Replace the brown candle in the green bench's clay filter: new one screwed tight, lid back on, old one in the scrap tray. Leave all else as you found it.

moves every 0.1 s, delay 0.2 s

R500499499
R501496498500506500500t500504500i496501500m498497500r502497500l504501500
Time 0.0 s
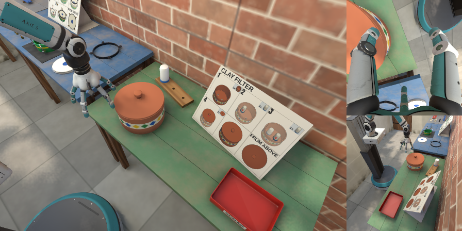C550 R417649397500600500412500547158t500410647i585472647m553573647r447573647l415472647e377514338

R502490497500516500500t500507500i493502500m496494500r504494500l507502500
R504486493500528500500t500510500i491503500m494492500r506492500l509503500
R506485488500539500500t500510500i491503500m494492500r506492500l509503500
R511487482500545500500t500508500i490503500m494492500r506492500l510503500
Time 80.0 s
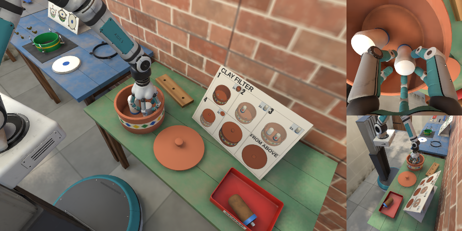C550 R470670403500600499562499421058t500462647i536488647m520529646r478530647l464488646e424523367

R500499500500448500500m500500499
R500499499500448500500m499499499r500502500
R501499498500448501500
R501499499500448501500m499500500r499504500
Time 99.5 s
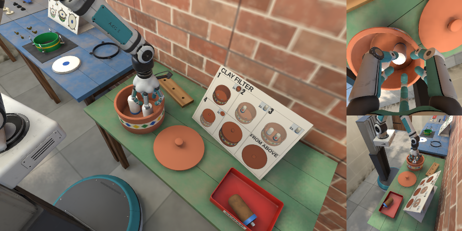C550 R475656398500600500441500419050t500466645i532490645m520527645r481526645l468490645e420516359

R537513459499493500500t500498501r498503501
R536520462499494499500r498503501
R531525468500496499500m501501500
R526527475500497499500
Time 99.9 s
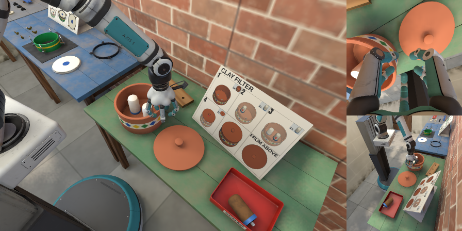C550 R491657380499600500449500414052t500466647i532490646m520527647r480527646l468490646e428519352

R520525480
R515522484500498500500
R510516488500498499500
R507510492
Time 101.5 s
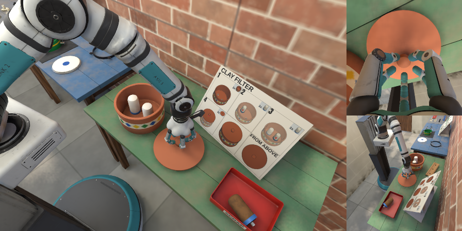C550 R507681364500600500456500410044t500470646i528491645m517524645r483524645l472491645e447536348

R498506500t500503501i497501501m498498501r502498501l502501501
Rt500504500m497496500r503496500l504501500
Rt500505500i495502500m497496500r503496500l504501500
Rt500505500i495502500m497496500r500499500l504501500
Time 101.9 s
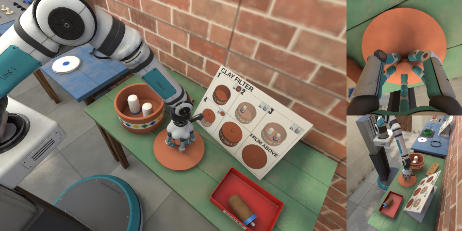C550 R507686365500600500456500410039t500473647i527491647m516523647r484523647l473491646e449540349

Rt500505500i495501500m497496500l504502500
Rt500500499i497501500m500500499l500501500
Rt500510495i486504493m491487492r510486492l514504493
Rt500520489i474508483m483476483r518475483l527508484
R499498499t500526484i466511474m479470475r522469475l535511475
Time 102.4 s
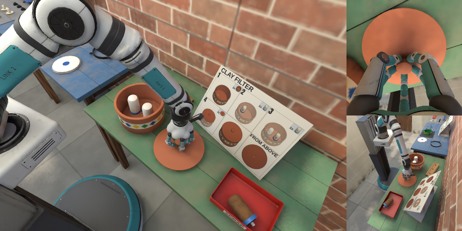C550 R507685365500600500456500410035t500476647i523493647m515521647r484522647l475492647e449540349

R499496499i467511475l533511476
R499494499m480472476r521471476
R499491499
R499488499
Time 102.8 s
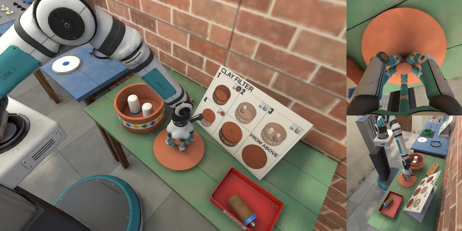C550 R507686364500600500456500410031t500478646i521493646m514519646r486520646l477493646e449540349

R499485499
R500480499
R500478500
R500482500
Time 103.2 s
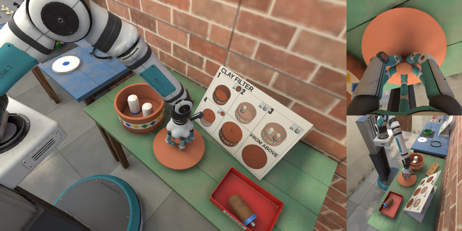C550 R507681364500600500456500410031t500478646i521493646m514519646r486520646l477493646e448538348

R498487501
hold
hold
hold
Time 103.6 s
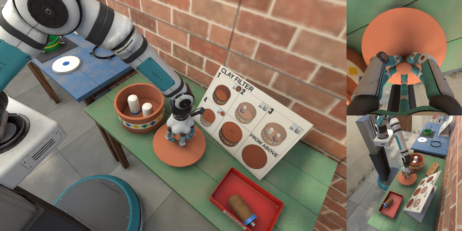C550 R507675364500600500456500410031t500478646i521493646m514519646r486520646l477493646e445534348

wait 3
R498496500
hold
R498496500
hold
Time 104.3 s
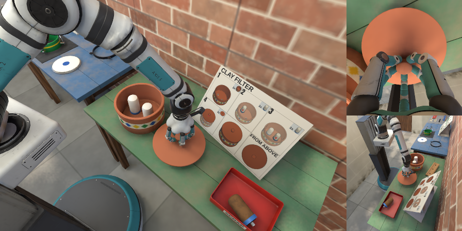C550 R507675365500600500456500410031t500478646i521493646m514519646r486520646l477493646e445533348

hold
R500487500
R501476501
R502463504
R503454508
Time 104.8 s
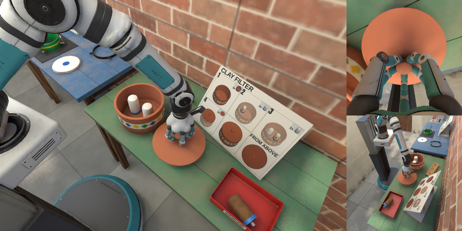C550 R507672365500600500456500410031t500478646i521493646m514519646r486520646l477493646e444532348

R500449512
R493451517
R481459524
R470468530
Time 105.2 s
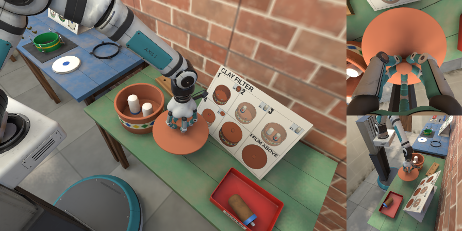C550 R507654369500600500456500410031t500478646i521493646m514519646r486520646l477493646e436524347

R462479533
R458487534
R456491533
R454491532
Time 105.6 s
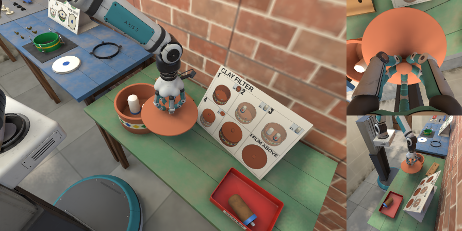C550 R494643383500600500456500410031t500478646i521493646m514519646r486520646l477493646e424516350

R454493532
R455497533
R458503532m479472476l533510476
R464509529
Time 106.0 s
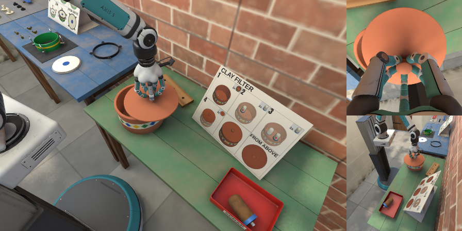C550 R475641398500600499456500410031t500478646i521493646m513519646r486520646l477493646e413511354

R475515521
R485518513
R493516505
R498511500
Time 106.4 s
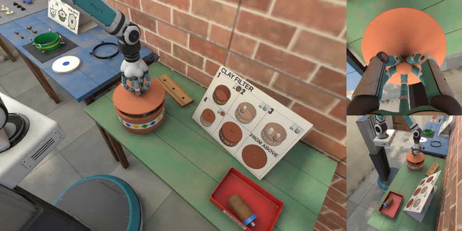C550 R461647409500600499456500410031t500478646i521494646m513519646r486520646l477493646e409511359

R499507497
R499506498
R500506499
R500505500
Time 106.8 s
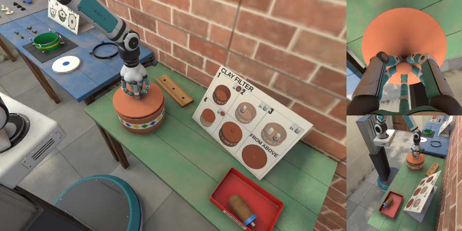C550 R460653410500600500456500410031t500478646i521494646m513519646r485520646l477493646e412513363

R499503499
R499499499
hold
Rt500524485r521472477l532510477
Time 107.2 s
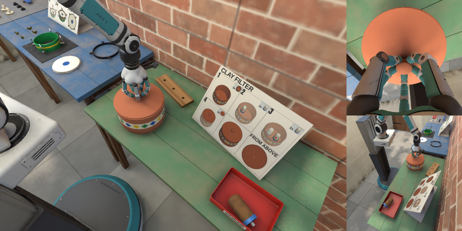C550 R460655410500600500456500410031t500478646i521494646m513519646r486520646l478493646e413515364

hold
R500498499
R501497498
hold
R501497498
R501498498
R501500499
hold
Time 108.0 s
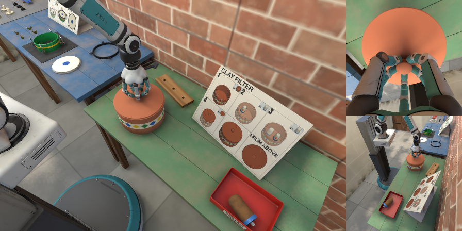C550 R461655410500600500456500410031t500478646i521494646m513519646r486520646l478493646e413515364

hold
R500502499t500513493i482506489m489484490r512484490l518506490
Rt500500501i499500500m500499500r500499500l501500500
Rt500499500i501500500m500501500r500501500l499500500
hold
Rt500499499m500500499r500500499
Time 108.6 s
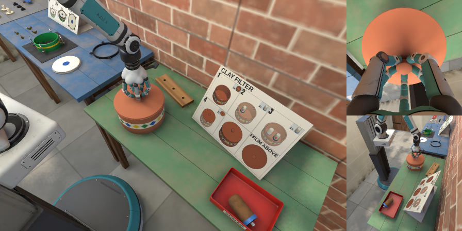C550 R461655410500600500456500410033t500477647i522493646m514520646r485521647l476492646e413515364

Ri501500500l500499500
Rt500495500i505498500m503503500r498503500l496498500
Rt500493500i508497500m504504500r497504500l494497500
Ri506497500m504504500r496504500l494498500
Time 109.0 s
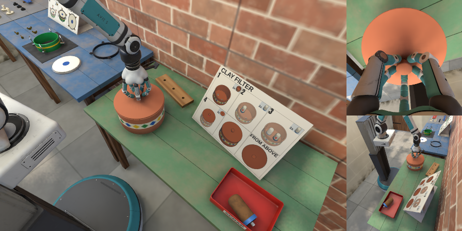C550 R461655410500600500456500410036t500475646i523493646m515522646r484522646l475492646e413515364

Rm502502500r499501500l498499500
R500495499t500497500i503499500m502502500r499502500l498499500
R500487499t500494500i506498500m503505500r497504500l495499500
R500478499t500491500i508497500m505507500r495507500l492498500
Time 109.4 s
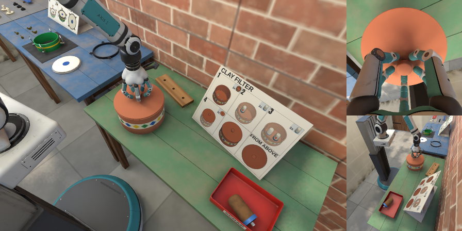C550 R461655410500600500456500410047t500469646i530490646m518525646r481526646l469490646e414515364

R500470499t500491500i509497500m506508500r494508500l491497500
R500468500
R500472500
R500480500
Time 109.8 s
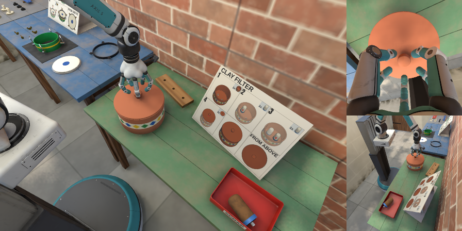C550 R461645410500600500456500410066t500459646i538488646m524533646r476533646l462487646e410511360

R500486499
R499491499
hold
hold
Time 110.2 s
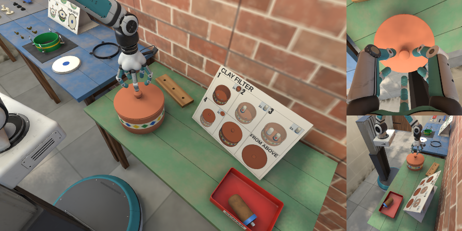C550 R461637410500600500456500410070t500457646i541487646m525535646r474535646l459486646e405508357

hold
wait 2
R501499498
hold
hold
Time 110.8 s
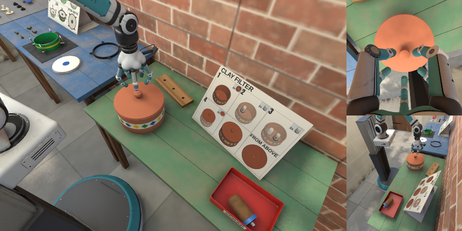C550 R461637410500600500456500410070t500457646i541487646m525535646r474535646l459486646e405508356

hold
hold
hold
hold
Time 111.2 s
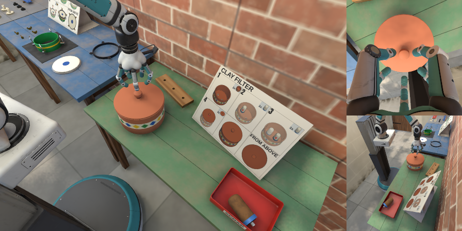C550 R461637410500600500456500410070t500457646i541487646m525535646r474535646l459486646e405508356

hold
hold
hold
hold
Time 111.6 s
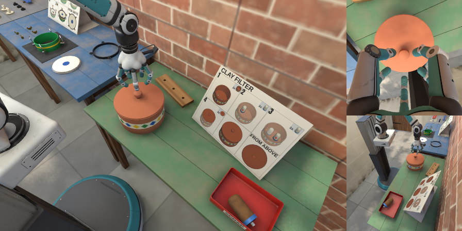C550 R461637410500600500456500410070t500457646i541487646m525535646r474535646l459486646e405508356

hold
hold
hold
hold
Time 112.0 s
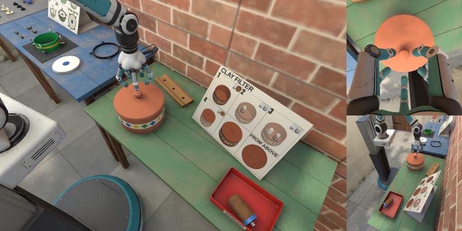C550 R461637410500600500456500410070t500457646i541487646m525535646r474535646l459486646e405508356

done
